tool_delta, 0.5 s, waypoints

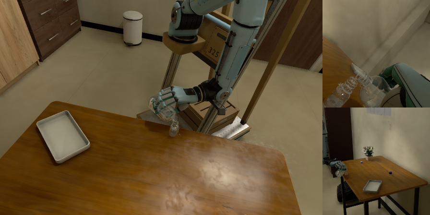R 60 515 490, -69 70 -18, -65 -71 -29, 48, tips 17 14 124, 21 76 125, 3 78 125, -12 80 122, -28 76 109. Camera 576, 7 71 71, 99 -10 0

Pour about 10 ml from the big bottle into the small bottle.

R500498501502505505486t500531493i500483497m500491498r500498500l500499500
